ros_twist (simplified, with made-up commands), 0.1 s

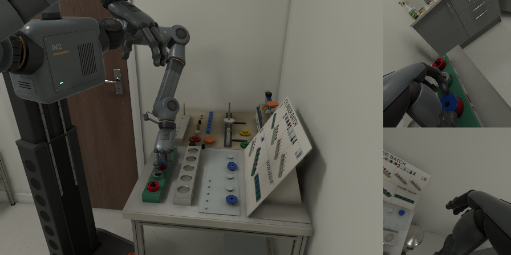R 463 -82 491, 0 0 -100, 100 0 0, 96, tips 17 -13 122, 29 106 123, 6 107 125, -18 107 121. L 381 93 42, 0 0 -100, -39 92 0, 22, tips 20 -17 108, 26 -66 108, 6 -45 63, -14 -42 56. Base. Camera 902 -688 645, -41 81 -43, 89 45 0

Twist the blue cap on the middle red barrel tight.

right_twist: {linear: {x: 0.000, y: 0.000, z: 0.000}, angular: {x: 0.00, y: 0.00, z: 0.00}}
right_gripper: {position: 0.096}
right_thumb: {thumb_x: 0.000, thumb_y: 0.000, thumb_z: 0.000}
right_index: {index_x: 0.000, index_y: 0.000, index_z: 0.000}
right_middle: {middle_x: 0.000, middle_y: 0.000, middle_z: 0.000}
right_ring: {ring_x: 0.000, ring_y: 0.000, ring_z: 0.000}
left_twist: {linear: {x: -0.003, y: -0.002, z: 0.043}, angular: {x: 0.00, y: 0.00, z: 0.00}}
left_gripper: {position: 0.023}
left_thumb: {thumb_x: 0.001, thumb_y: 0.045, thumb_z: 0.007}
left_index: {index_x: 0.000, index_y: -0.025, index_z: 0.005}
left_middle: {middle_x: 0.000, middle_y: 0.000, middle_z: 0.000}
left_ring: {ring_x: 0.000, ring_y: 0.000, ring_z: 0.000}
cmd_vel: {linear: {x: 0.000, y: 0.000}, angular: {z: -0.02}}
